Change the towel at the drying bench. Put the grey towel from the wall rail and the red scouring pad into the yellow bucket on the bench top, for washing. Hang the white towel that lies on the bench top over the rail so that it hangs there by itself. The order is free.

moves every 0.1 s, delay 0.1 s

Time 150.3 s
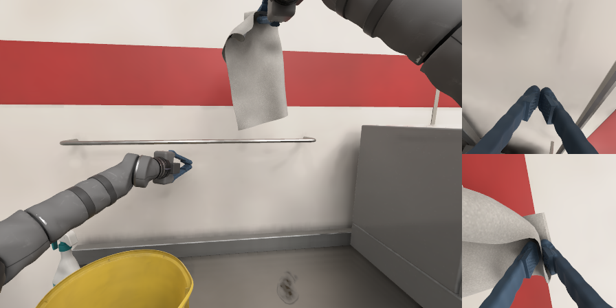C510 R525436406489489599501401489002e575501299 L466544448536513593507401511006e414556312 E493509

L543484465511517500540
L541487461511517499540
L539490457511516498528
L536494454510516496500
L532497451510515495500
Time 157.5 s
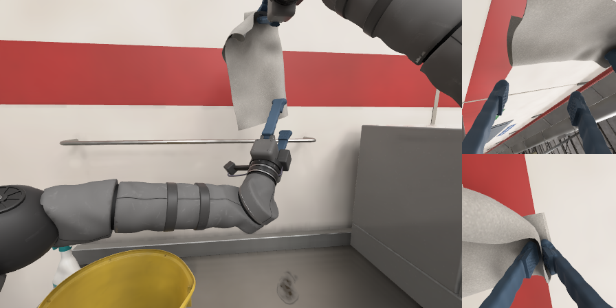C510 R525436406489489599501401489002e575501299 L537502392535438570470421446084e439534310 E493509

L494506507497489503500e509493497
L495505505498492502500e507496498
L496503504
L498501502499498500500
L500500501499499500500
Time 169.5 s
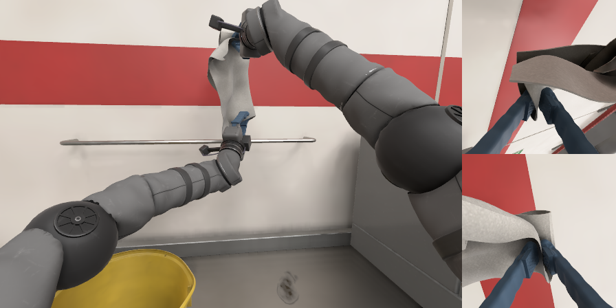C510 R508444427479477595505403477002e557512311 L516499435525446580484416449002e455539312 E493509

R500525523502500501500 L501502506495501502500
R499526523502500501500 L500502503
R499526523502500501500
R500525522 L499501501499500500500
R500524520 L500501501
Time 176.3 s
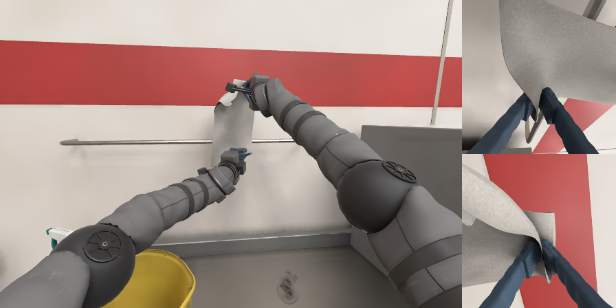C510 R518475454482478596504403478002e554529322 L515533450531481593495402482002e459549314 E493509

hold
R500500500 L500501500
hold
hold
hold
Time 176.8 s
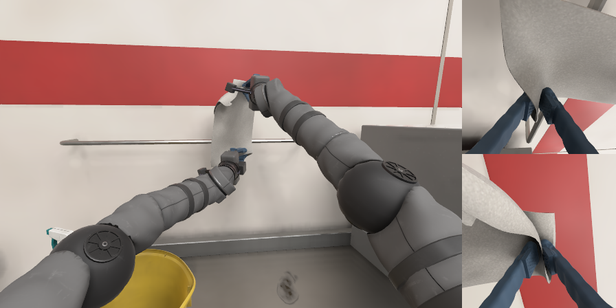C510 R518475454482477596504403478002e554529322 L515533450531481593495402482002e459549314 E493509

hold
hold
hold
hold
hold
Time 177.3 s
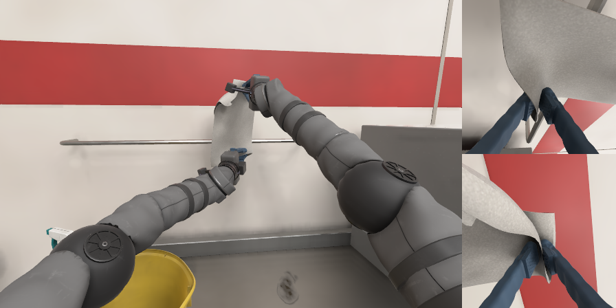C510 R518475454482477596504403478002e554529322 L515533450531481593495402482002e459549314 E493509

hold
hold
hold
hold
hold
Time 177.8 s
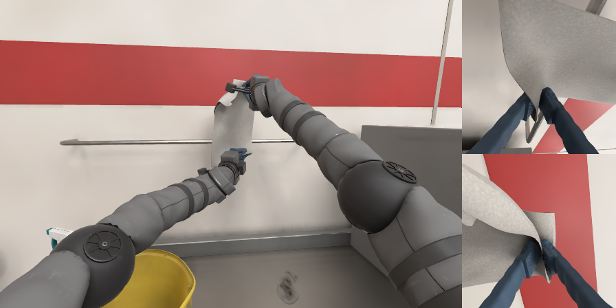C510 R518475454482477596504403478002e554529322 L515533450531481593495402482002e459549314 E493509

R498503501
R496508503499500500500
R493516506
R490522508497500499500
R488526509497499499500
R487527509496499499500
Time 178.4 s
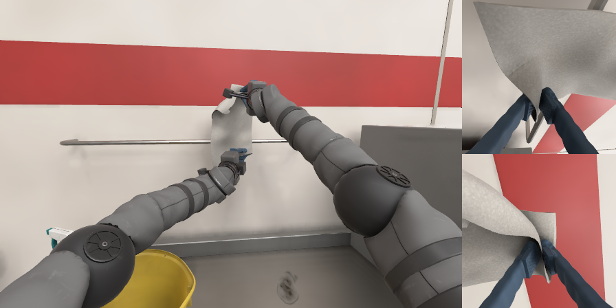C510 R516480456482479596504402480002e553531323 L515533450531481593494402482002e459549314 E493509

R487528508496499499500
R485529508496498499500
R483528506496498499500
R483528505497498499500
R484527505497498499500
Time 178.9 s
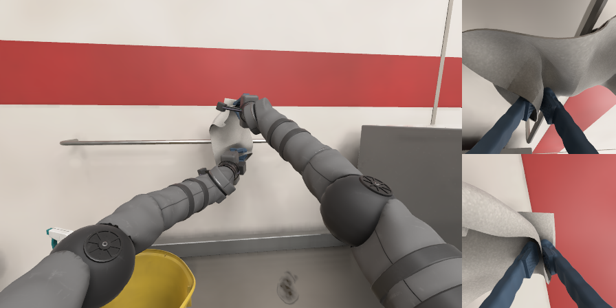C510 R509492459479485597503401485002e549535324 L515533450531481593494402482002e459549314 E493509

R485525505497498499500
R487520504497498500500
R490514502
R495507501
R498503500
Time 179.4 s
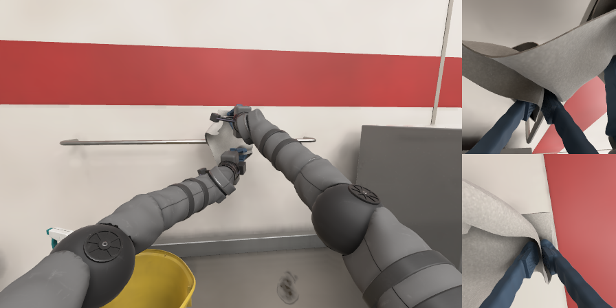C510 R504501461477489597503401489002e546538325 L515533450531481593494402482002e459549314 E493509

hold
hold
hold
hold
hold
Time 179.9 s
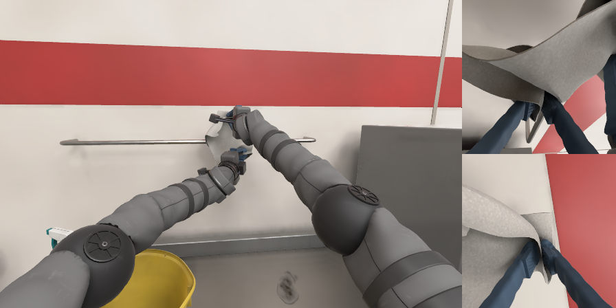C510 R503501461477489597503401489002e546539325 L515533450531481593494402482002e459549314 E493509

hold
hold
hold
hold
hold
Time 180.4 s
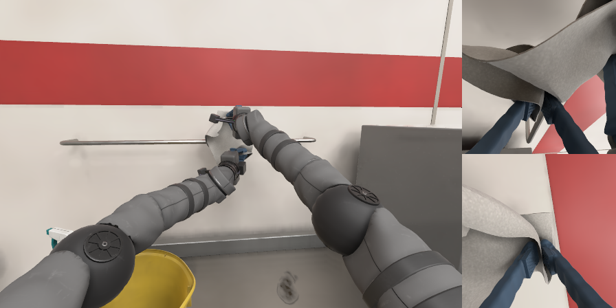C510 R503501461477489597503401489002e546539325 L515533450531481593494402482002e459549314 E493509

hold
hold
hold
R501500500 L496500499501499503500
R501499500499500501500 L490500497501497506500
R502498500499500502500 L479501495503495512500
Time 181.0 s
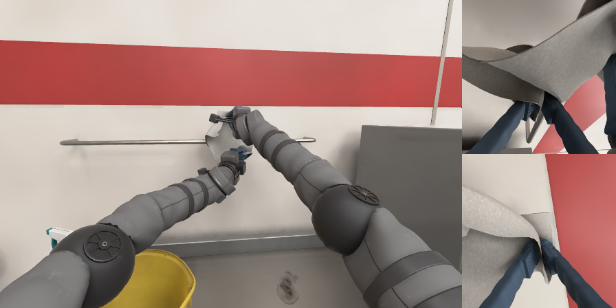C510 R504501461477489597503401489002e546539325 L515533450531481593495402482002e459549314 E493509

R502497499499500504500 L471502493503493516500e464477498
R503496499499500505500 L465503492504492519500e460478497
R504497499499500505500 L464503491504492520500
R503496499499500505500 L464503490504492521500e464481494
R503496499499500505500 L463502490505492521500e467483493
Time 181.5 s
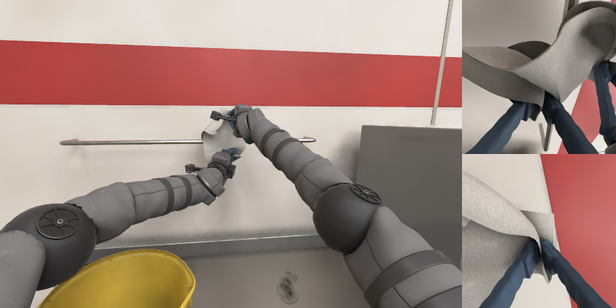C510 R505500460477489597508401491002e547538325 L504534447526482595518404477002e446540313 E493509

R502496499499499505500 L464500492505492521500e470486493
R502496499499499505500 L466498492505492521500e473488493
R503497499499500505500 L469495493504492521500e476489493
R503497499499500505500 L471493494504492522500e479490493
R503497499500500505500e506496500 L473490495504493522500e482491493
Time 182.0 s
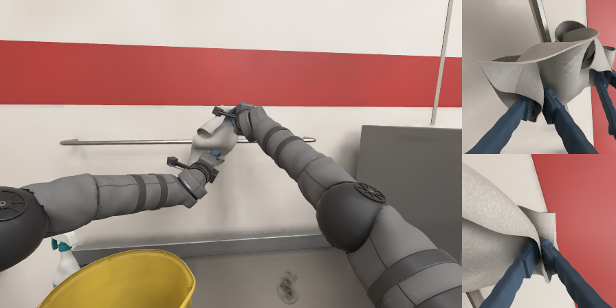C510 R506499460477489597515401492002e548538325 L489534443520483596549417475002e433534310 E493509

R504497499500500505500 L475487496504493522500e485491493
R503497499499499505500 L477485497504493521500e487491493
R503498500499499505500 L478484497504493521500e489492494
R503497500499499505500 L479483498505493521500e490492494
R503497500499500505500 L479481498505493522500e490492494
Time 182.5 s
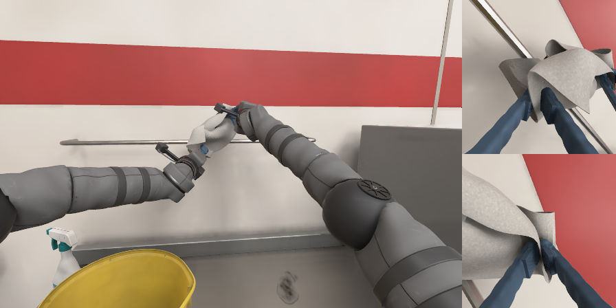C510 R507497460478488597522403493002e550537325 L478529442515483597575438477002e426530307 E493509

R503497499499500505500 L480481498504493522500e491492494
R502497499499500505500 L481480499504493522500e492493494
R502497499499500505500 L482478499504493521500e494493495
R502498500499499505500 L483477501505493521500e497493495
R502498500499499505500 L485475502505493521500e499494496
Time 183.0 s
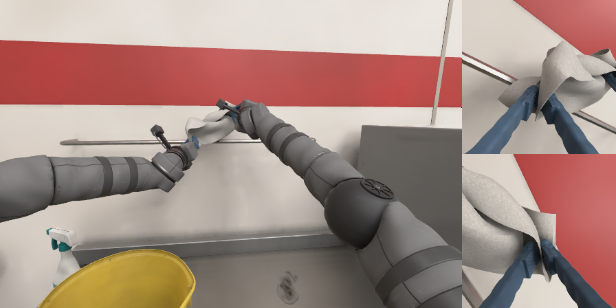C510 R508496459478488597529405495002e551536325 L470520441511480597593466483002e423527304 E493509

R502499501499499505500 L486473503505493522500e502494497
R502499501499499505500 L488471503504493522500e504494498
R502499501499500505500 L489469504504493522500e507494498
R502499500500500505500 L491468505504493522500e509495499
R502498500500500505500 L491468505504494521500e510497500
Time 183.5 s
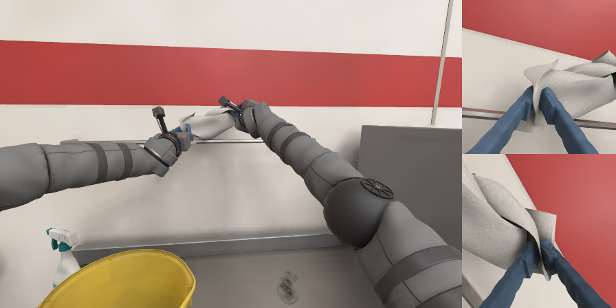C510 R509496460478488597536407497002e551536325 L464509442508477597600498491002e424524303 E493509

R502499501499499505500 L491469505504494521500e511498501
R502499501499499504500 L492470505504494520500e511499502
R502500500499499503500 L493475504504495516500e509500502
R501500500500500502500 L495482502503496511500e506501502
L497490501502498506500
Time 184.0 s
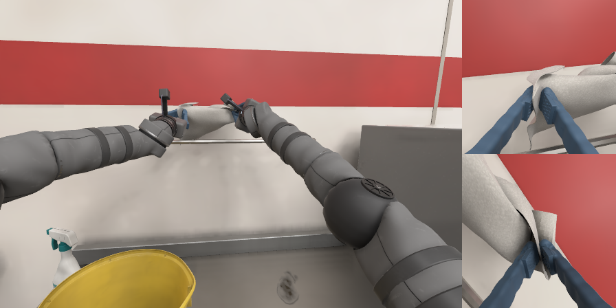C510 R510495460478487597542409498002e551536325 L461496444507474596596528500002e428523304 E493509

hold
R501500501
hold
hold
R500500500500500500500
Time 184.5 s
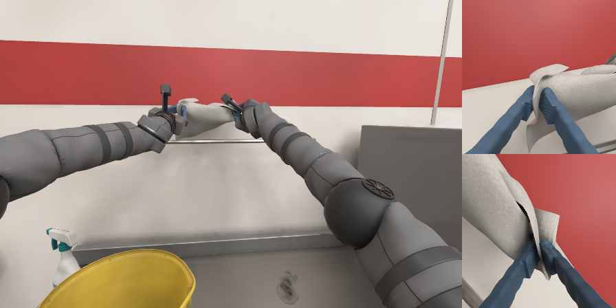C510 R510495460478487597543410498002e551536325 L460494445507472596594533502002e429524304 E493509

hold
hold
hold
hold
hold
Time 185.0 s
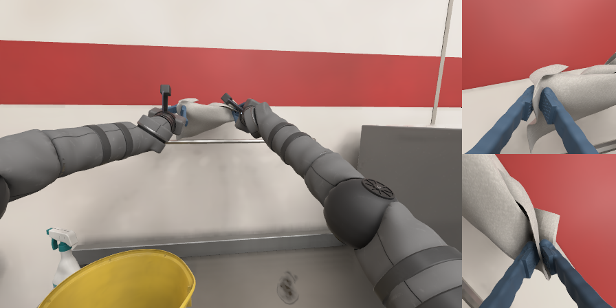C510 R510495460478487597543410498002e551536325 L460494445507472596594533502002e429524304 E493509

hold
hold
hold
R499502501500500501500 L499502503499500498500
R498505501499500502500 L499505507498500496500
R496510502498500503500 L498509513496500493500e514512509
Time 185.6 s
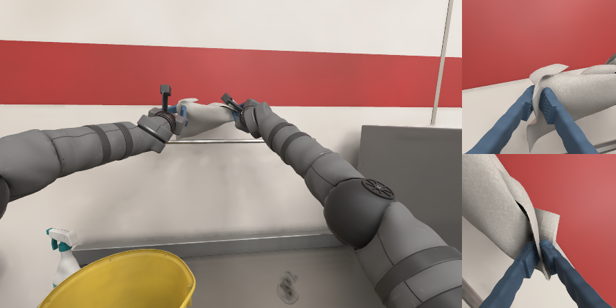C510 R510495460478487597544410498002e551536325 L460494445507473596595532502002e429524304 E493509

R495514503498499503500 L497513518494500490500e520517512
R493516504498499504500 L498517519493500488500e523521513
R493517505497499504500 L498519518493500487500e525522513
R493516504497499504500 L500521515494500487500e521520511
R493516504497499504500 L500522512494501488500
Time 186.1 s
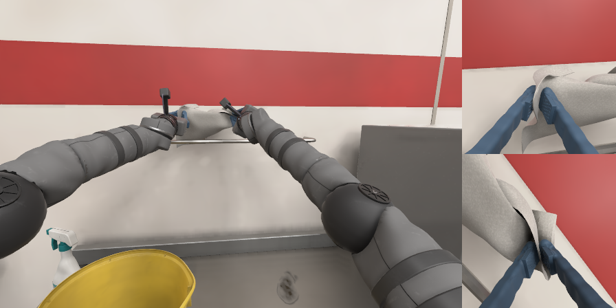C510 R508501461478489597548412501002e550539325 L459499452504480598598519500002e437530308 E493509

R495516504497499504500 L500523510495501489500
R495516504497499503500 L500522508495500490500
R496512503498499502500 L499519506496500492500
R497509502499499502500 L500513504498500494500
hold
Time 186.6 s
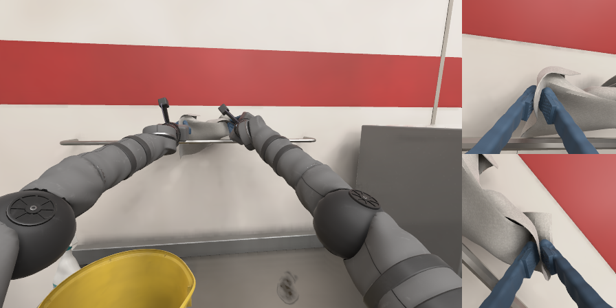C510 R505507463477492597552415505002e547541326 L459509456502487599600503498002e442536311 E493509

R499502500 L501503501499500498500
L501501500
hold
hold
L499500500
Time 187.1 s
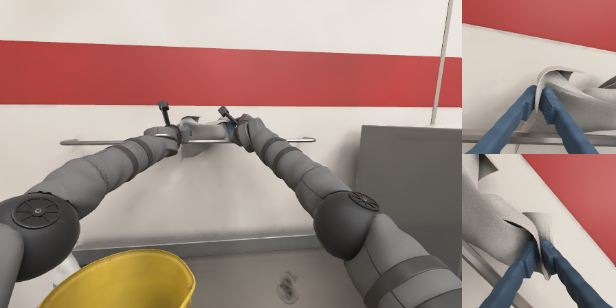C510 R505508463476492597553416506002e548542326 L459510456502488599600500498002e443537312 E493509

hold
hold
hold
hold
hold
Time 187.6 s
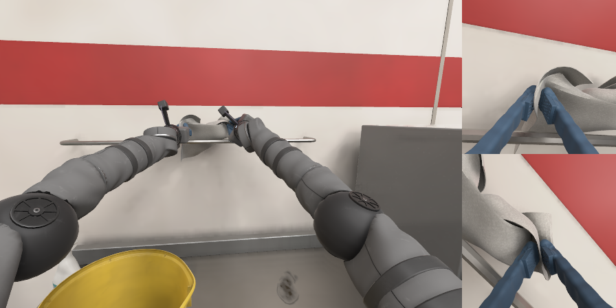C510 R505508463476492597553416506002e548542326 L459510456502488599600500498002e442537312 E493509

hold
hold
hold
hold
hold
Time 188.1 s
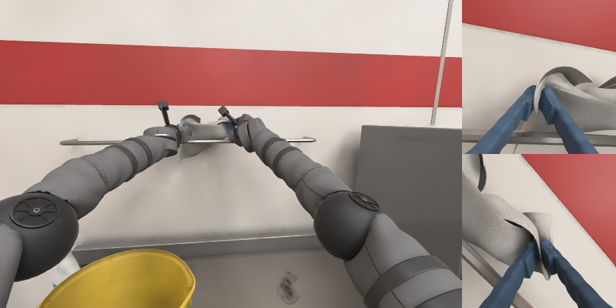C510 R505508463476492597553416506002e548542326 L459510456502488599600500498002e442537312 E493509

hold
hold
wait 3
R500500500499500500538
hold
hold
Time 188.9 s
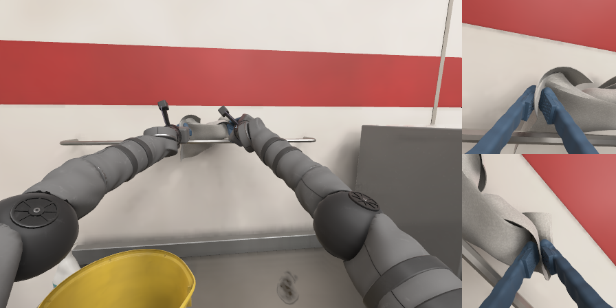C510 R505508463477492597553415506002e548542326 L459510456502488599600500498002e442537312 E493509

hold
hold
hold
hold
hold
